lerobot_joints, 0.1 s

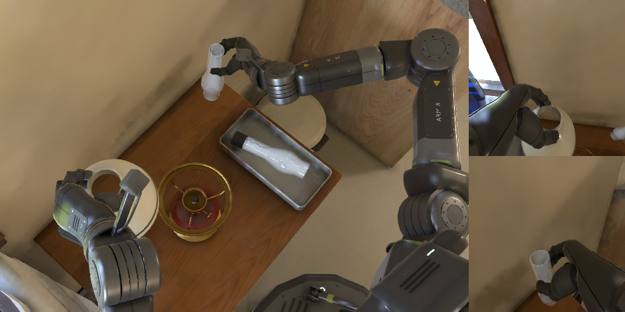R joints 118 76 -119 109 32 -62 146, 588 -461 877, 70 18 -69, 25 -97 0, 30, tips 15 24 124, 24 69 125, 6 69 126, -10 40 59, -21 40 54. L joints 108 16 -49 81 65 -89 77, 592 -13 1167, 7 -59 -80, -99 -11 0, 48, tips 14 -13 125, 23 -76 125, 6 -77 125, -10 -43 56, -22 -42 51. Torso joints 178. Camera 351 158 1933, 9 -36 -93, -92 -39 6
{"right_j1.pos": 117.7, "right_j2.pos": 76.1, "right_j3.pos": -119.0, "right_j4.pos": 109.4, "right_j5.pos": 31.9, "right_j6.pos": -61.6, "right_j7.pos": 146.1, "right_grip.pos": 31, "right_thumb_x.pos": 15.2, "right_thumb_y.pos": 23.9, "right_thumb_z.pos": 124.2, "right_index_x.pos": 23.7, "right_index_y.pos": 68.8, "right_index_z.pos": 125.3, "right_middle_x.pos": 5.9, "right_middle_y.pos": 68.7, "right_middle_z.pos": 125.7, "right_ring_x.pos": -9.5, "right_ring_y.pos": 40.0, "right_ring_z.pos": 59.1, "right_little_x.pos": -21.1, "right_little_y.pos": 39.9, "right_little_z.pos": 53.6, "left_j1.pos": 107.9, "left_j2.pos": 16.4, "left_j3.pos": -49.2, "left_j4.pos": 81.1, "left_j5.pos": 65.0, "left_j6.pos": -89.4, "left_j7.pos": 76.5, "left_grip.pos": 50, "left_thumb_x.pos": 14.0, "left_thumb_y.pos": -13.3, "left_thumb_z.pos": 124.5, "left_index_x.pos": 23.0, "left_index_y.pos": -76.2, "left_index_z.pos": 125.4, "left_middle_x.pos": 6.1, "left_middle_y.pos": -77.0, "left_middle_z.pos": 125.2, "left_ring_x.pos": -10.4, "left_ring_y.pos": -42.9, "left_ring_z.pos": 56.1, "left_little_x.pos": -22.0, "left_little_y.pos": -42.1, "left_little_z.pos": 51.1, "t1.pos": 177.7}

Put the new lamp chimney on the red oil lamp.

{"right_j1.pos": 120.9, "right_j2.pos": 76.8, "right_j3.pos": -116.1, "right_j4.pos": 110.0, "right_j5.pos": 36.7, "right_j6.pos": -64.4, "right_j7.pos": 140.7, "right_grip.pos": 16, "right_thumb_x.pos": 16.1, "right_thumb_y.pos": 33.9, "right_thumb_z.pos": 121.8, "right_index_x.pos": 22.9, "right_index_y.pos": 64.2, "right_index_z.pos": 124.1, "right_middle_x.pos": 5.7, "right_middle_y.pos": 62.6, "right_middle_z.pos": 124.0, "right_ring_x.pos": -9.6, "right_ring_y.pos": 40.5, "right_ring_z.pos": 57.8, "right_little_x.pos": -20.9, "right_little_y.pos": 40.3, "right_little_z.pos": 52.9, "left_j1.pos": 108.0, "left_j2.pos": 16.4, "left_j3.pos": -49.1, "left_j4.pos": 81.1, "left_j5.pos": 65.0, "left_j6.pos": -89.5, "left_j7.pos": 76.5, "left_grip.pos": 35, "left_thumb_x.pos": 15.1, "left_thumb_y.pos": -31.4, "left_thumb_z.pos": 121.6, "left_index_x.pos": 22.6, "left_index_y.pos": -68.6, "left_index_z.pos": 124.2, "left_middle_x.pos": 5.6, "left_middle_y.pos": -68.0, "left_middle_z.pos": 122.9, "left_ring_x.pos": -10.7, "left_ring_y.pos": -42.5, "left_ring_z.pos": 55.7, "left_little_x.pos": -21.5, "left_little_y.pos": -41.7, "left_little_z.pos": 51.4, "t1.pos": 177.8}
